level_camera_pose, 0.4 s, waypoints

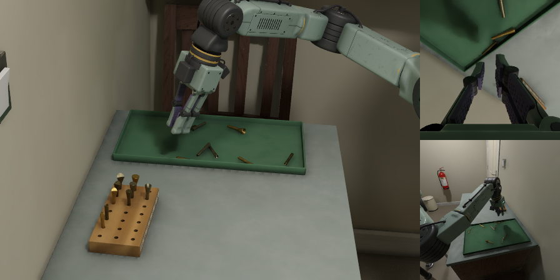R -42 689 1312, -32 94 -9, 65 15 -74, 18. Base. Camera 790, 2 49 87, 100 -4 0
R490672578468594491565515426018 B500500500

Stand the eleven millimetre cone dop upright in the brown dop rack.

R490672586478597494531501405018
